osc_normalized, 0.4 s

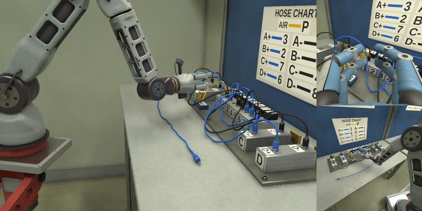R 607 -593 155, 74 -67 0, -66 -73 16, 20, tips 19 -18 146, 18 18 147, -18 19 146, -18 -18 146. Base. Camera -469 -620 402, 93 18 -32, 19 -98 0

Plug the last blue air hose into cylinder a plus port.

[0.297, 0.279, 0.046, -0.414, 0.364, 0.582, 0.69, 0.000, 0.000, 0.000, 0.000, 0.000, 0.000, 0.000, 0.000, 0.000, 0.000, 0.000, 0.000, 0.000, 0.000, 0.000]
